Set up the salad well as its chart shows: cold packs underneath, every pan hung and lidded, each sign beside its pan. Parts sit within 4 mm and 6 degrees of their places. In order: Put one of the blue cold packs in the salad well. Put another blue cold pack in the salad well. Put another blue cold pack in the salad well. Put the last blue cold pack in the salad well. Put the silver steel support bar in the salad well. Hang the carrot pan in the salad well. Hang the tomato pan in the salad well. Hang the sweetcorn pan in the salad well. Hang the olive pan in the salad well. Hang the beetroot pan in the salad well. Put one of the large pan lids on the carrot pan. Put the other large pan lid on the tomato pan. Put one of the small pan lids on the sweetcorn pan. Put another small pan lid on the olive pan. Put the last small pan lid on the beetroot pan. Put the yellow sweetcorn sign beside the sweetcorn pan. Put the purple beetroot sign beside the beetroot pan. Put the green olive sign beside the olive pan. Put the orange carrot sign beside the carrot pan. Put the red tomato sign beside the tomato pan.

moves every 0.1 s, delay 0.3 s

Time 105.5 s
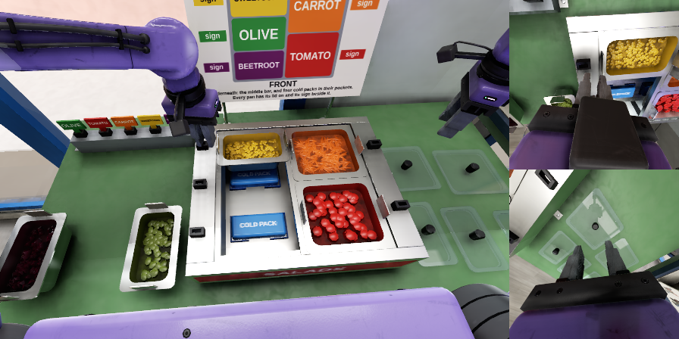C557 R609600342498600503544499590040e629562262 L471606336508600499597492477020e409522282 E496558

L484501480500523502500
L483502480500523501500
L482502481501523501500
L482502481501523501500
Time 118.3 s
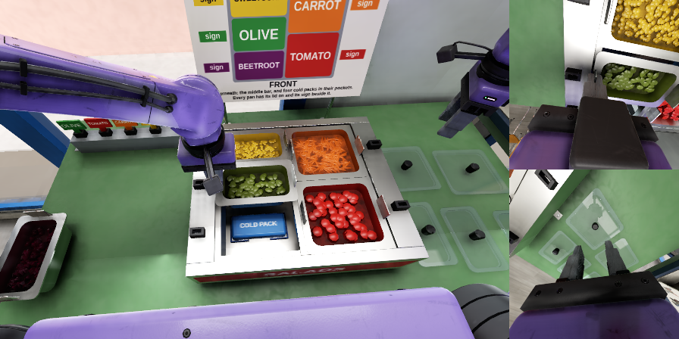C557 R609600342498600503544499590040e629562262 L479612316502600500600498506003e419512275 E496558

L500505499
L500505499e500503503
L501504500
L500498500
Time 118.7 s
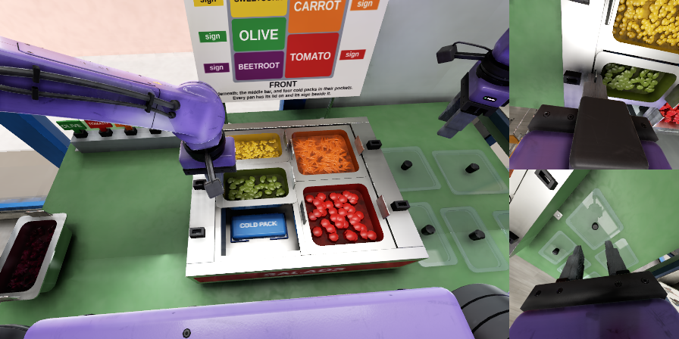C557 R609600342498600503544499590040e629562262 L479615316502600500600498506003e420513277 E496558

hold
hold
hold
hold
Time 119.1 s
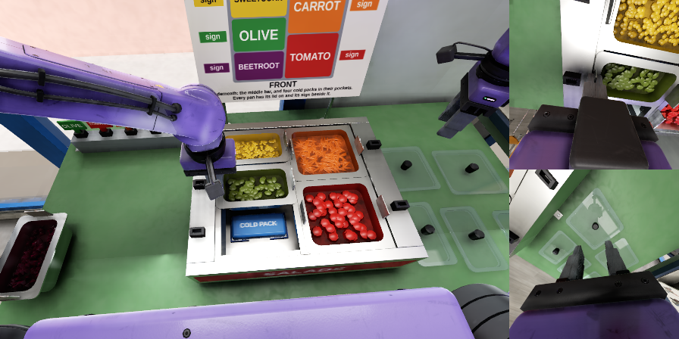C557 R609600342498600503544499590040e629562263 L479616316502600500600498506003e420513277 E496558

hold
L501498501
L501498502
L501499503
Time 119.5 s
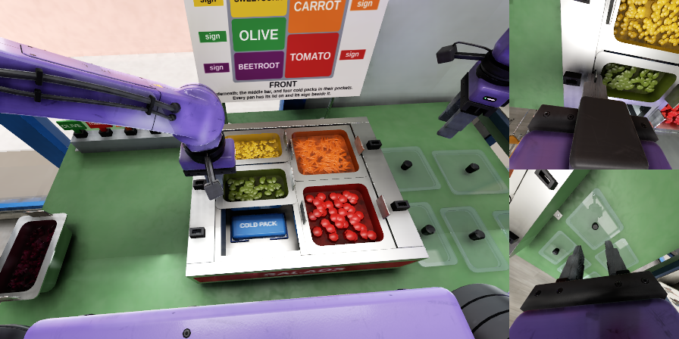C557 R609600342498600503544499590040e629562262 L479616316502600500600498506003e420513277 E496558

L500499502
hold
hold
hold
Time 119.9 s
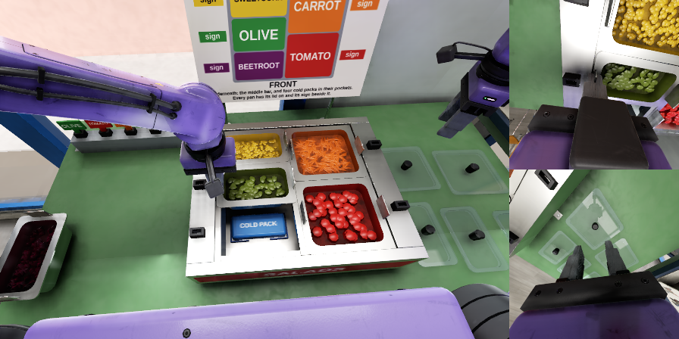C557 R609600342498600503544499590040e629562262 L479616316502600500600498506003e421513277 E496558

L500500500501499500514
L500500500500499500512
L500500500500500500500
L500500500
hold
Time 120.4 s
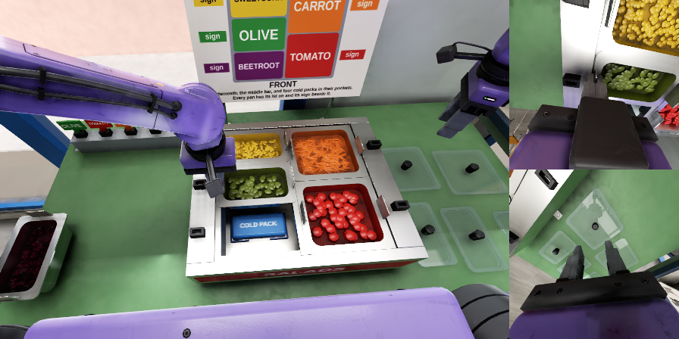C557 R609600342498600503544499590040e629562262 L479616317501600501600499507017e421513277 E496558

hold
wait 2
L500490500
L499479500
L492470499500504500500
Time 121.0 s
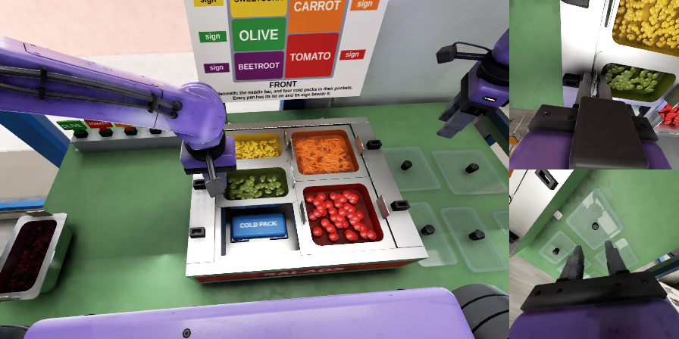C557 R609600342498600503544499590040e629562262 L479616317501600501600499506015e421513277 E496558

L481468497500509500504
L467477494500515500500e460504481
L457489493500519500497
L450498492500522501500
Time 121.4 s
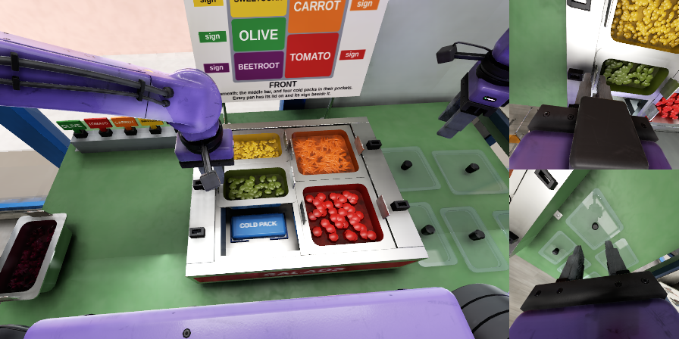C557 R609601342498600503544499590040e629562262 L478609317502600501600498504016e419512274 E496558

L448501492500523501500e450521479
L447502492500524501500
L448502491500524501500e450531475
L448502491500524501500e449540475
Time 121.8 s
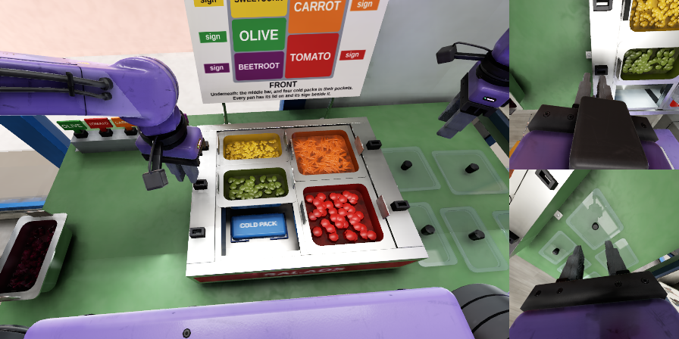C557 R609601342498600503544499590040e629562262 L464605314502600501598498481016e404514267 E496558

L448502492500523501505e448552475
L447502493500523501500e450562474
L446502493499523502496e457568473
L446503493500524502500e465570471
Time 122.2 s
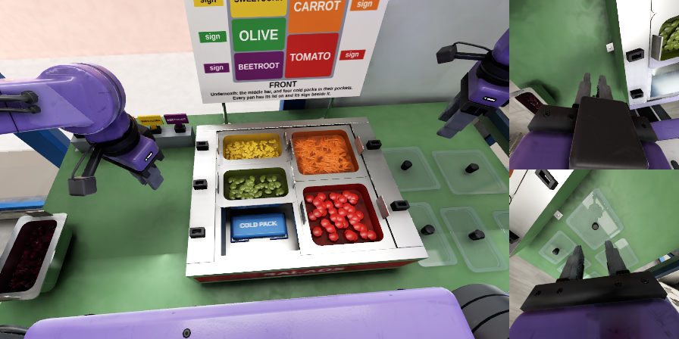C557 R609601342498600503544499590040e629562262 L446605312502600501589498454017e385525259 E496558

L446504492500524502500e474570470
L447504492500524502500
L447503492500523502500
L447502492500523502500
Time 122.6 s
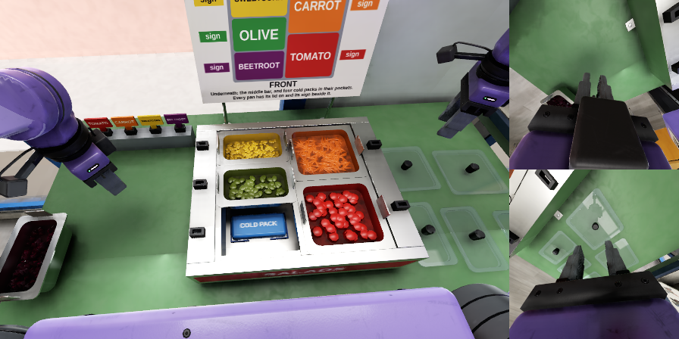C557 R609600342498600503544499590040e629562262 L428605309502600500573499431017e369548249 E496558

L447502492500523501500e500546474
L447502492499524501505
L447502491499524502503
L447503492500523502500
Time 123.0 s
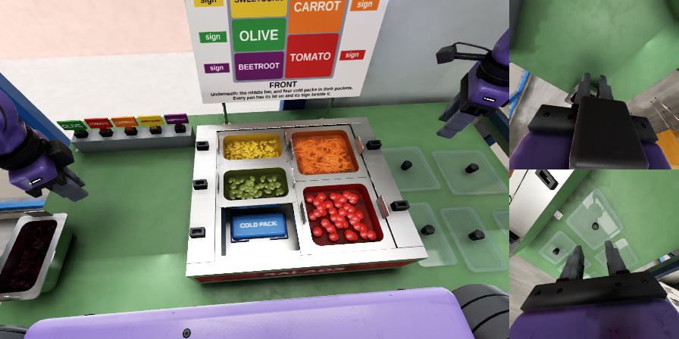C557 R609601342498600503544499590040e629562262 L410606306502600501551500414017e364570238 E496558

L449506492500523502500e505520480
L455519493500520501500e506518480
L463533493499516501500
L477543496499510501500
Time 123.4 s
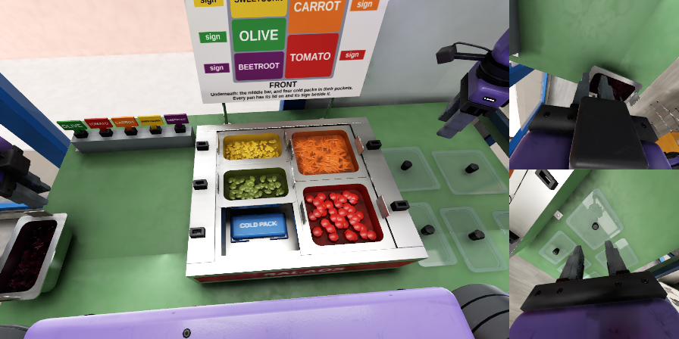C557 R609601342498600503544499590040e629562262 L392607304501600501525500403020e365583230 E496558

L489545499
L497538501
L500528501
L500515500
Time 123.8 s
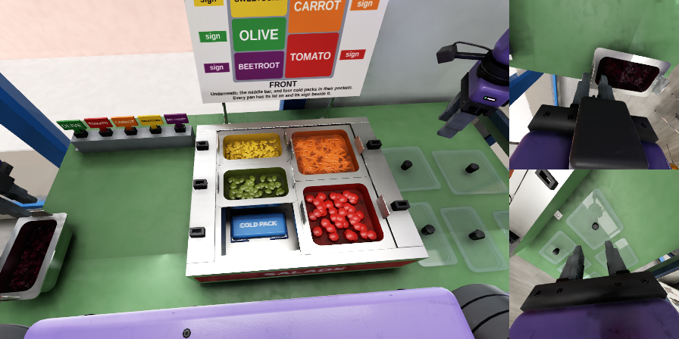C557 R609600342498600503544499590040e629562263 L380618302501600500507500400020e368590224 E496558

L500507500
hold
hold
hold
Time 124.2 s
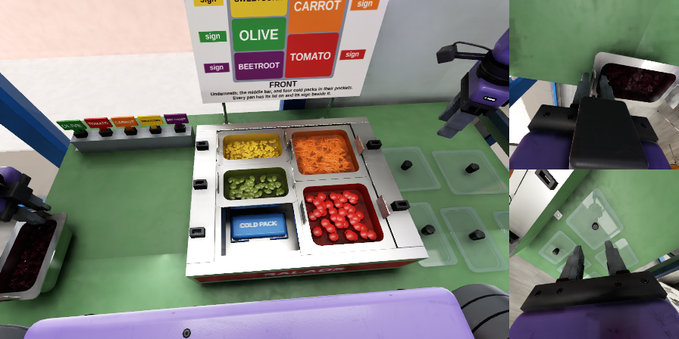C557 R609600342498600503544499590040e629562262 L380627302501600499506499400020e370596222 E496558

L500499500
L499498501
hold
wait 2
L500500500500500500480
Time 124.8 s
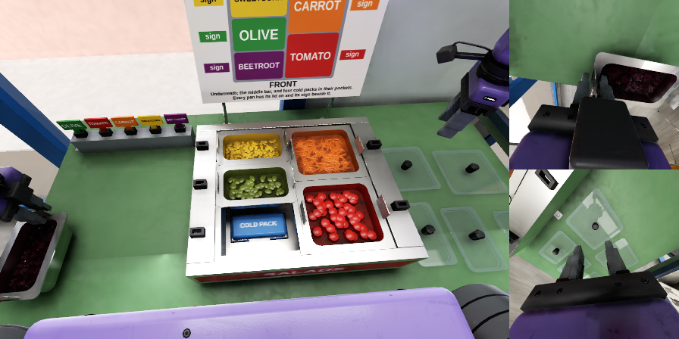C557 R609600342498600503544499590040e629562263 L380627302500600500506500400020e370596222 E496558

hold
hold
hold
hold
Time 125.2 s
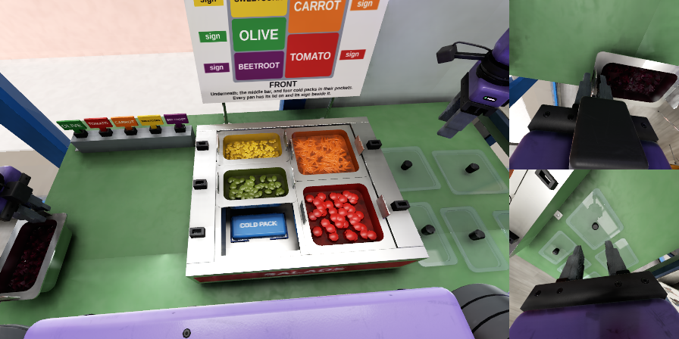C557 R609600342498600503544499590040e629562262 L380626302500600500507500400003e370596222 E496558

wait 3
L501492502
L502483504
L504469506500497500500
L508459506499494500500
L512452507499490500500
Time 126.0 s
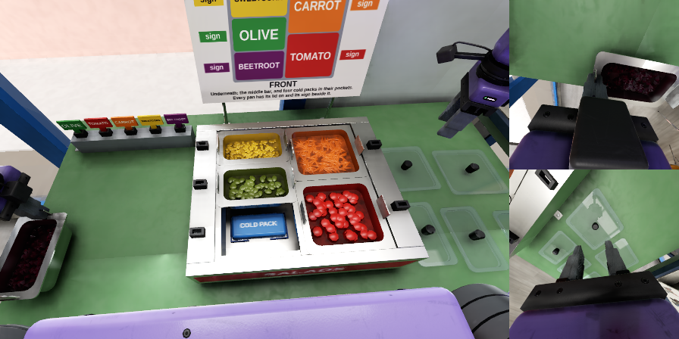C557 R609600342498600503544499590040e629562262 L380626303500600500507500400003e370596222 E496558

L515450507498487500500
L519453506499484500500
L521459505499482500500
L525468502499481500500
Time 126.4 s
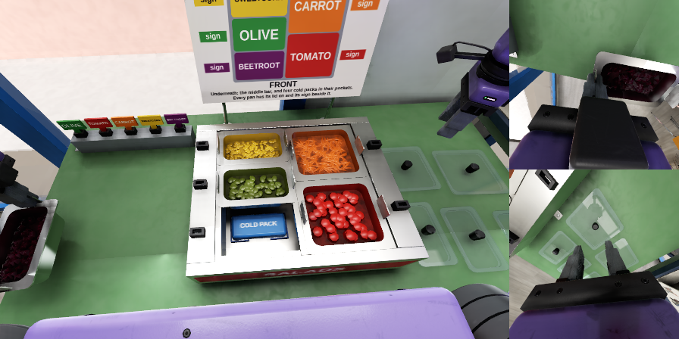C557 R609600342498600503544499590040e629562262 L383612305501600500515500401003e367587226 E496558

L527476500499481500500
L528484498499481500500
L527489497499481500500
L527493495499481499500
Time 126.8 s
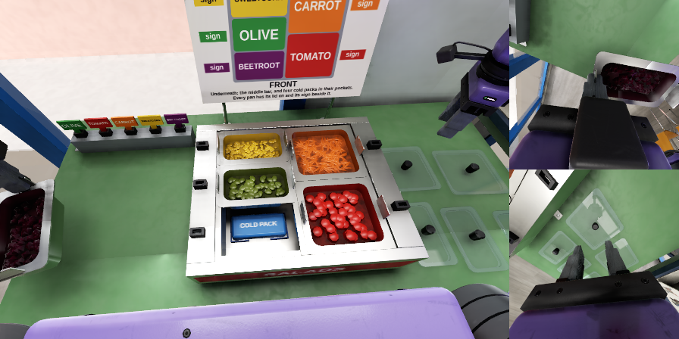C557 R609600342498600503544499590040e629562262 L390599307501600500536500407003e364576232 E496558

L528494494499481499500
L528495493498481499500
L529495493498481499500
L529495494498481499500
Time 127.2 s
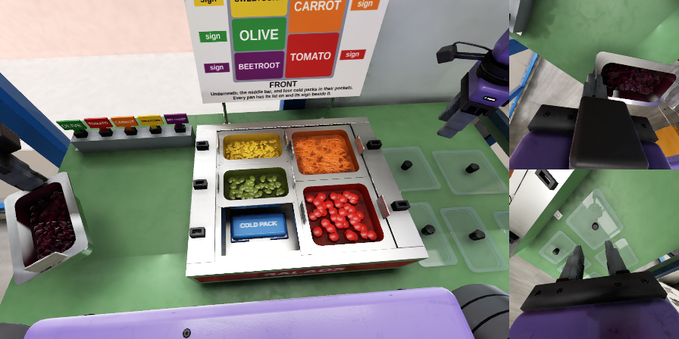C557 R609600342498600503544499590040e629562262 L401595306501600501560501420003e364572235 E496558

L529495495499481499500
L529495495499481499500
L529495495499481499500
L528495495499481499500
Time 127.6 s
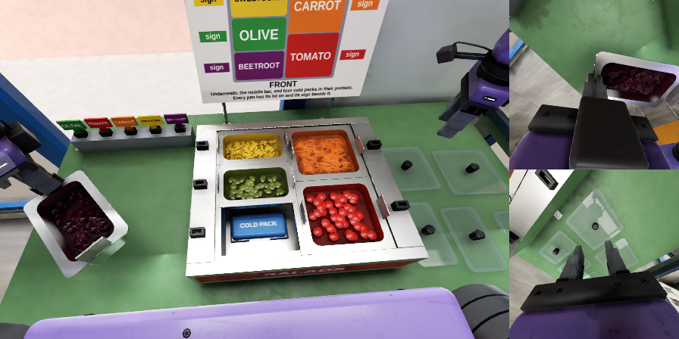C557 R609600342498600503544499590040e629562262 L409594304501600501575500434003e364569237 E496558

L528494495499481499500
L528494495499481499500
L529495494499481498500
L531496494499481498500
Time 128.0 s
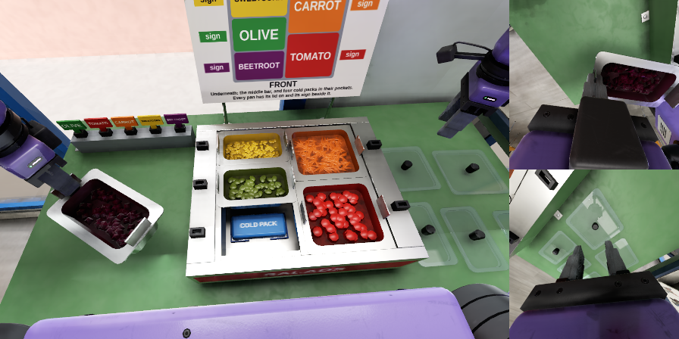C557 R609600342498600503544499590040e629562262 L419593302500600501589500454003e365564241 E496558

L533496493499481498500
L538495492500481499500
L543495491500482499500
L549495490500486498500
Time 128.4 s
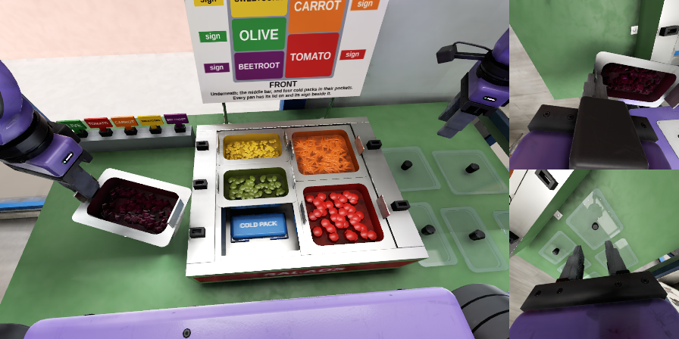C557 R609600342498600503544499590040e629562262 L429592300500600501597500476003e366558246 E496558

L552496489499489498500
L552497488499493498500
L552498488500495498500
L552498489500497498500e531469529
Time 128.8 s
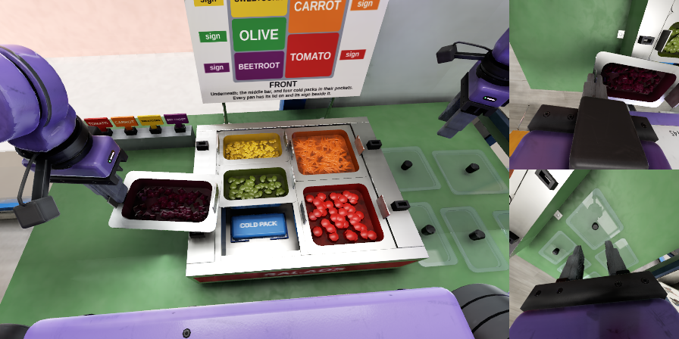C557 R609600342498600503544499590040e629562262 L444591297500600501600500497003e370547253 E496558

L552499489500498498500
L553499490500498498500
L551500491500498498500e540474527
L543506493500498498500
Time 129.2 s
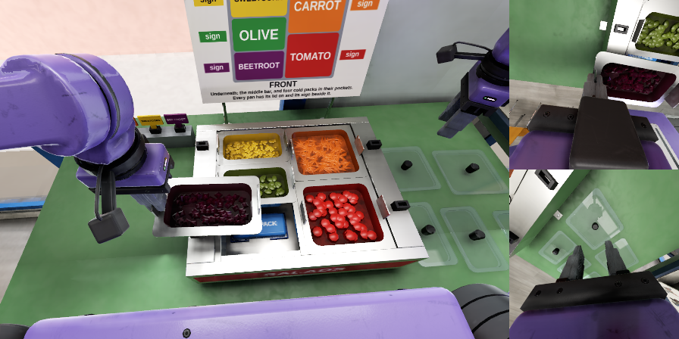C557 R609600342498600503544499590040e629562262 L461591293500600501600500503003e380534263 E496558

L531514494
L517518496
L507516498500500498500
L502509500
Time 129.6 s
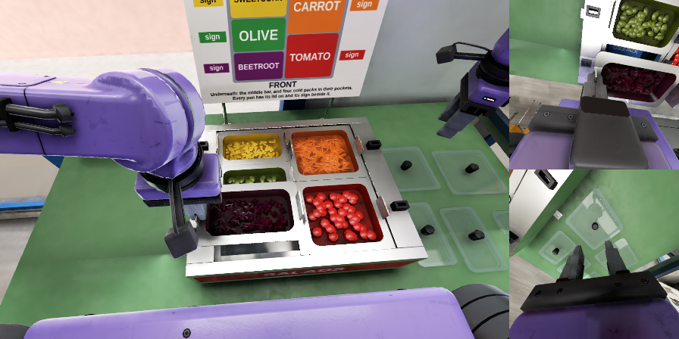C557 R609601342498600503544499590040e629562262 L479593290500600501600500506003e397524275 E496558

hold
hold
hold
L500499500500500498500
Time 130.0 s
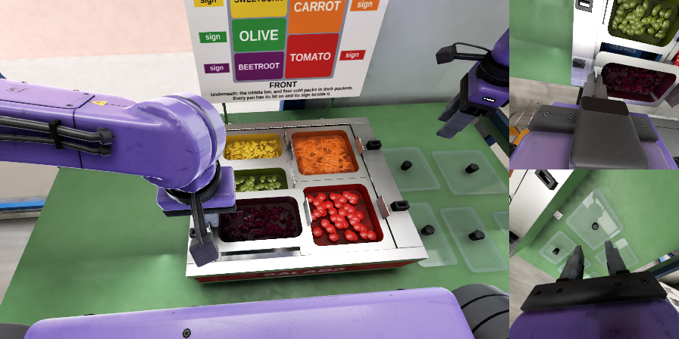C557 R609601342498600503544499590040e629562262 L481598289500600500600500507003e400524277 E496558

L500500500
L500501500
L501502500501500498500
L501504500e499505504
L501505499500500498500
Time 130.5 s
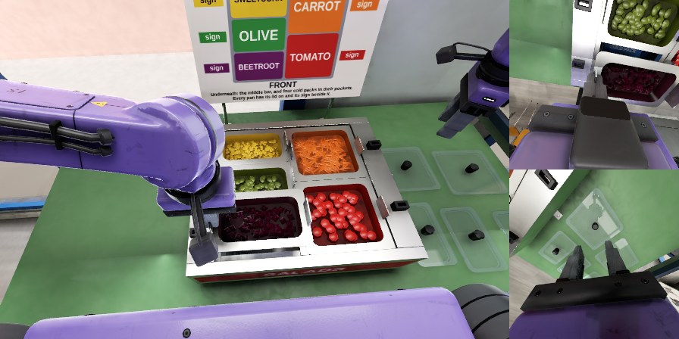C557 R609601342498600503544499590040e629562262 L481598289501600500600499507003e399524277 E496558

L501506500
L500506500
L500506500
L500505499
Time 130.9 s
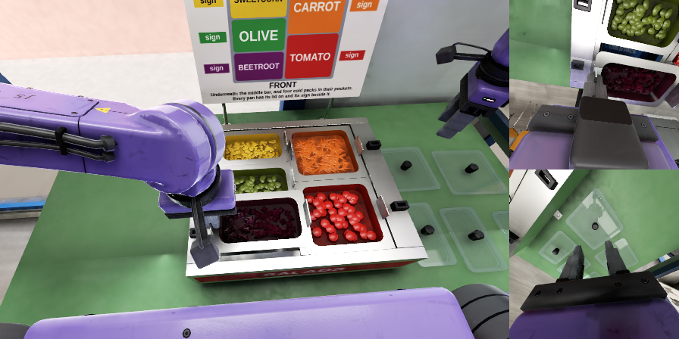C557 R609601342498600503544499590040e629562262 L481600289501600501600499507003e399525278 E496558

L500505499
L500506499
L500506500
L501506500
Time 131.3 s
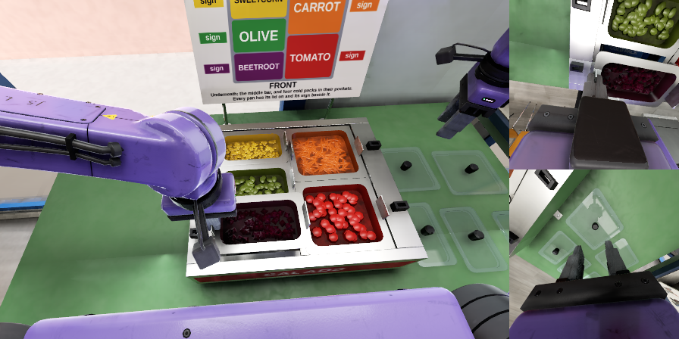C557 R609601342498600503544499590040e629562262 L481603289502600501600498507003e399526279 E496558

L501505499
L501506499
L500506500
L500506500e500506503
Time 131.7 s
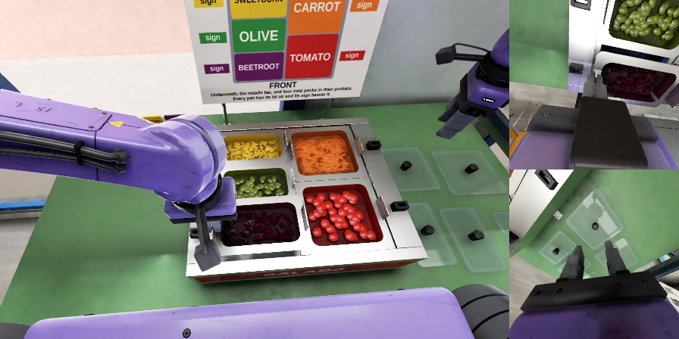C557 R609601342498600503544499590040e629562262 L481606289502600500600498507003e400527280 E496558

L500505500
L500505500
L500505500
L501506500
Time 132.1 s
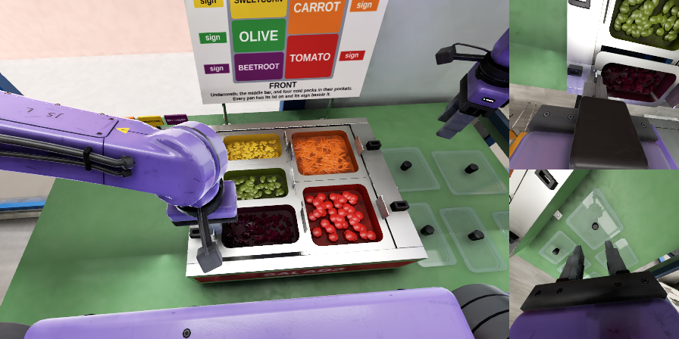C557 R609601342498600503544499590040e629562262 L481608289502600500600498507003e400527282 E496558

L501506500
L500506499
L500506499
L500505499
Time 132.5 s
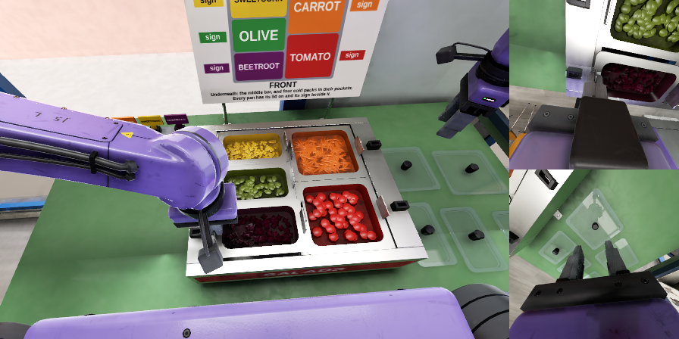C557 R609601342498600503544499590040e629562262 L481610289502600501600498507003e401528283 E496558

L500505500
L500505500
L500506500e500506504
L500506500
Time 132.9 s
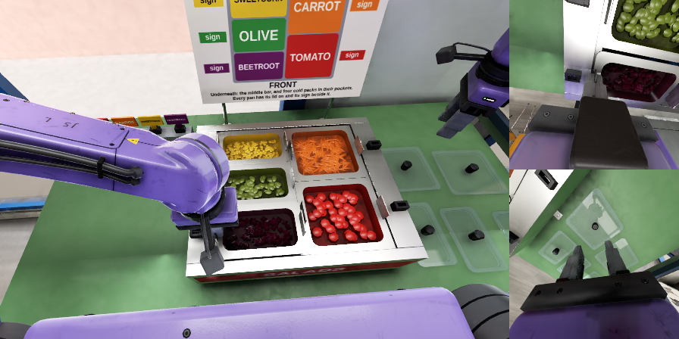C557 R609601342498600503544499590040e629562262 L481613289502600500600498507003e402529284 E496558

L500506500
L500505500500500498500
L500504500
L500498500
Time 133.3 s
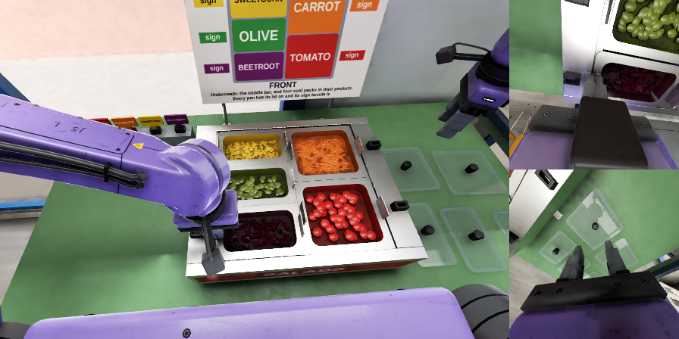C557 R609601342498600503544499590040e629562262 L481616289501600501600499506003e402530285 E496558

hold
hold
hold
hold
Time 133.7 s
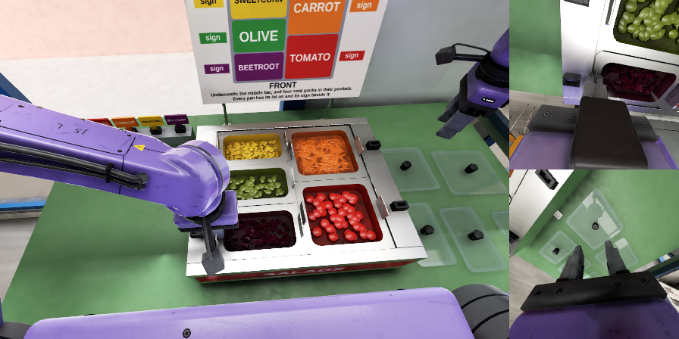C557 R609601342498600503544499590040e629562263 L481616290502600501600498506003e402530286 E496558

hold
L501499499
L501501499500500500514
L501500499500500500512
hold
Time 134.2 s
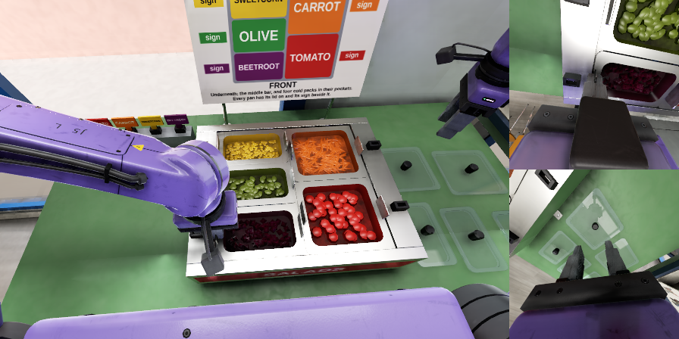C557 R609601342498600503544499590040e629562262 L481616289502600500600498506003e402530285 E496558

L500500500
hold
hold
hold
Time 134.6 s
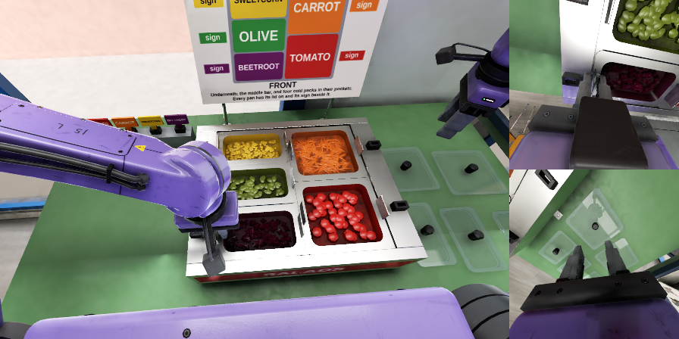C557 R609601342498600503544499590040e629562262 L481616289502600500600498507015e402530285 E496558

hold
L500490500
L499480502500501500500
L495469506500504500500e488495487
L491467510500508500504
L484475517500513500500
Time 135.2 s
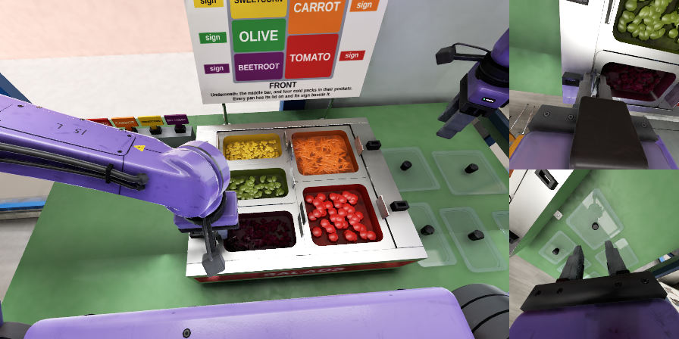C557 R609601342498600503544499590040e629562262 L481615289502600500600498506015e401529284 E496558

L478486524500518501500
L474494529500521501500e476522495
L473496531500522501500
L473497531500523501500
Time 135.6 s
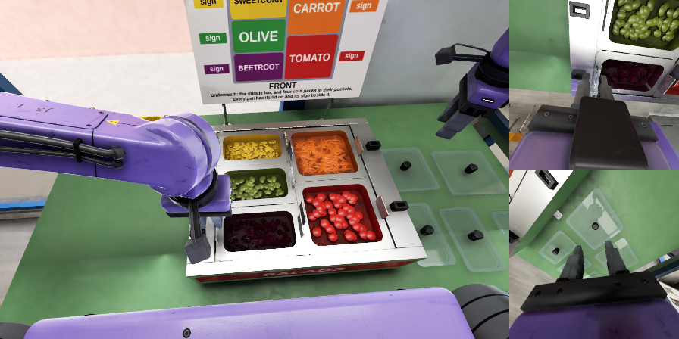C557 R609601342498600503544499590040e629562262 L478606293502600501600498498019e397529280 E496558

L472497530500523501503
L472497529500523501500
L472497529501522501500e485520495
L472498531501522501497
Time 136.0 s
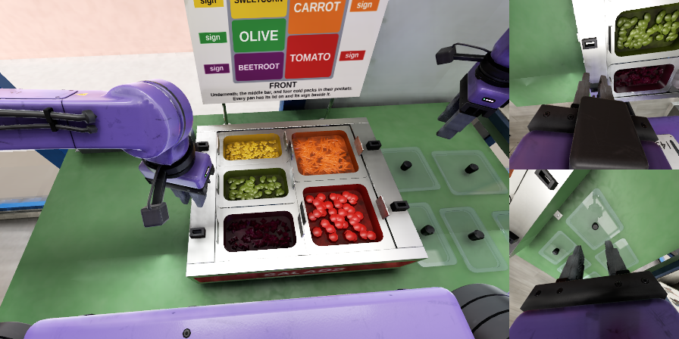C557 R609601342498600503544499590040e629562262 L469603304502600500595498469019e387538278 E496558

L472498532500522501500
L472498532500523501500
L473497531500523501500
L473498530501522500500
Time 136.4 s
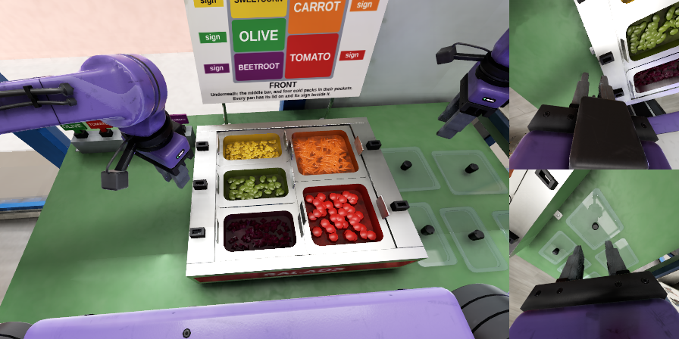C557 R609601342498600503544499590040e629562262 L460602313501600500585499448021e383543277 E496558

L473497530501522500500
L472498530501522500500e495513501
L472497530501523501505
L472498529501523501500
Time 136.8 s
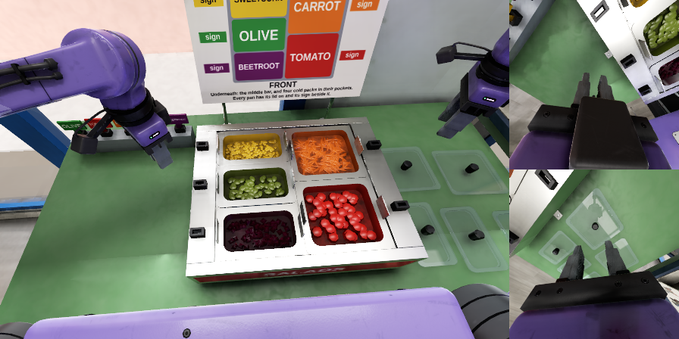C557 R609601342498600503544499590040e629562262 L451601324501600499568499426019e381547276 E496558

L472497529501523501497
L472498530500522500500
L473498531500522500500
L476499528501520500500e503510507
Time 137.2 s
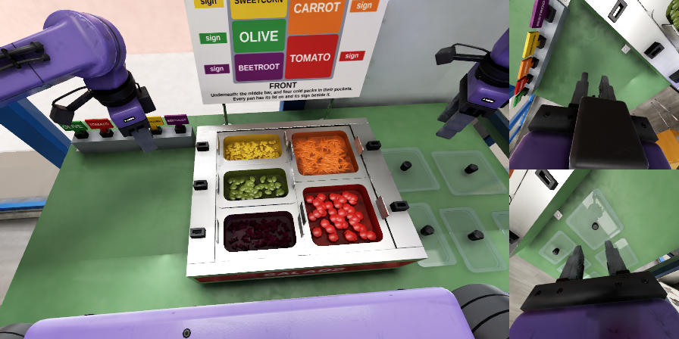C557 R609601342498600503544499590040e629562262 L442601334501600499545499411024e380552277 E496558

L480499524501517501500
L485498518501513501500
L489498512501509501500
L494499507501506500500
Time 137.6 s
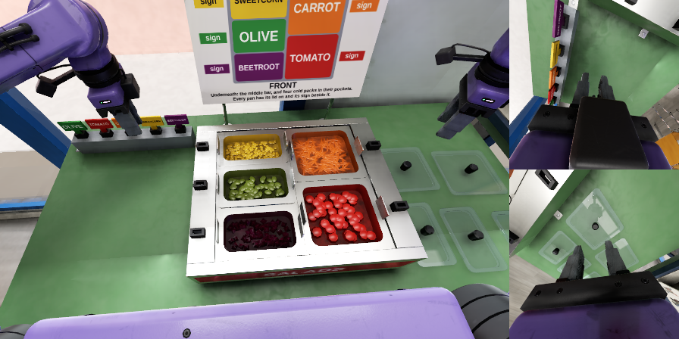C557 R609601342498600503544499590040e629562262 L433600344501600499520499402021e380554279 E496558

hold
hold
hold
R500513499
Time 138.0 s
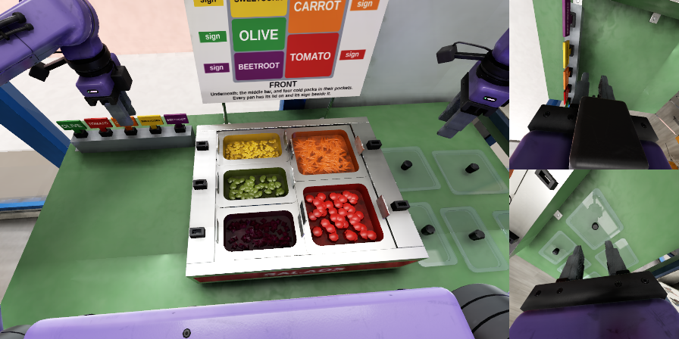C557 R609600342498600503544499590040e629562262 L428599349500600500507500400021e381555280 E496558

R499528499
R499543499
R500550500
R501554499
